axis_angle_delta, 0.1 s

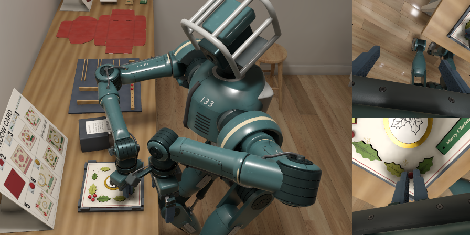R 372 38 41, 1 0 -100, -83 -56 0, 10. L 323 263 259, 0 0 -100, 0 -100 0, 110. Base. Camera 527 853 1084, -28 -71 -65, -94 33 4

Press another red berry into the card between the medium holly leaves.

right position: 0.0 0.1 -0.3; gripper: 0.0
left position: 0.0 0.0 0.0
base: 0.0 0.0 0.0
